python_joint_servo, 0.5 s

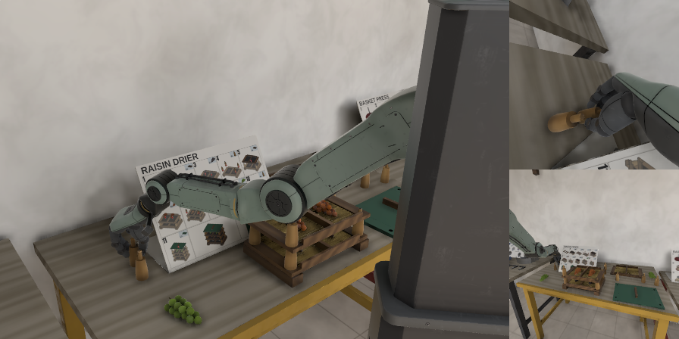R joints -66 40 45 -2 -45 -18, 383 689 47, 23 -4 -97, 15 99 0, 20, tips 19 37 149, 31 76 150, 8 76 150, -13 50 69. Torso joints 679. Base. Camera -660 245 782, 91 10 -41, 11 -99 1
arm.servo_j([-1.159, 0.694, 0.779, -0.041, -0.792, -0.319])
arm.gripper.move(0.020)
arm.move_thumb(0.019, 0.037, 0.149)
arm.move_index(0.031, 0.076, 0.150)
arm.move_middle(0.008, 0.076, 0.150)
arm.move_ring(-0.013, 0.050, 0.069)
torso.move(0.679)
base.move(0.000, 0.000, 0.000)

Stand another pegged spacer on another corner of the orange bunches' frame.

arm.servo_j([-1.160, 0.676, 0.870, -0.039, -0.864, -0.322])
arm.gripper.move(0.005)
arm.move_thumb(0.020, 0.050, 0.145)
arm.move_index(0.029, 0.068, 0.148)
arm.move_middle(0.007, 0.070, 0.148)
arm.move_ring(-0.013, 0.052, 0.068)
